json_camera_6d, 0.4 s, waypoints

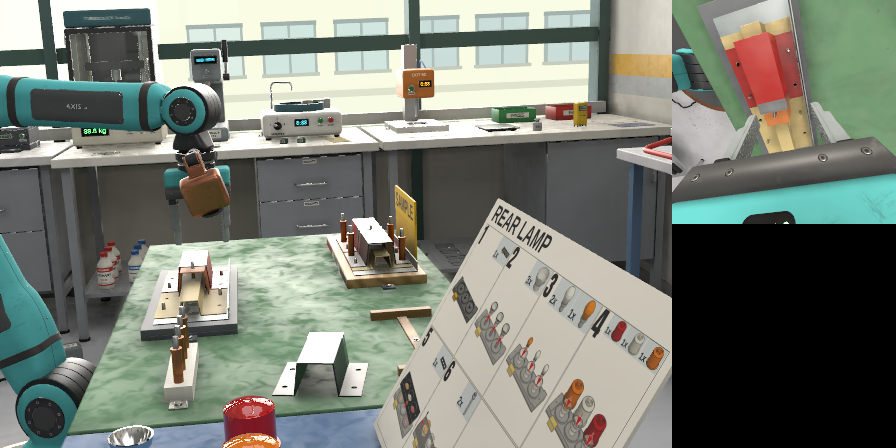R -237 22 1469, 4 97 22, 99 -7 9, 72. Camera 442, -4 -98 -21
{"arm": {"position": [-0.237, 0.022, 1.469], "rotation": [-0.105, -0.214, 0.971, 0.993, -0.065, 0.093], "gripper": 0.072}}

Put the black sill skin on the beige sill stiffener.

{"arm": {"position": [-0.161, 0.051, 1.334], "rotation": [0.001, -0.210, 0.978, 0.999, -0.039, -0.010], "gripper": 0.077}}
